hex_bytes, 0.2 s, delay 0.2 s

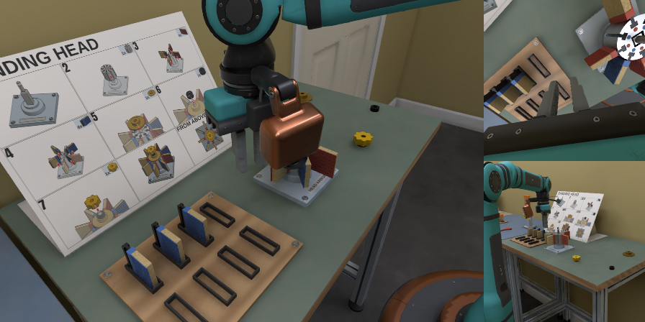R 1 295 406, 0 100 1, 89 -1 45, 21. Camera 408, -3 59 81, 100 4 0

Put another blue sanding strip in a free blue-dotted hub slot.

8606C19038057FC6B7CFB
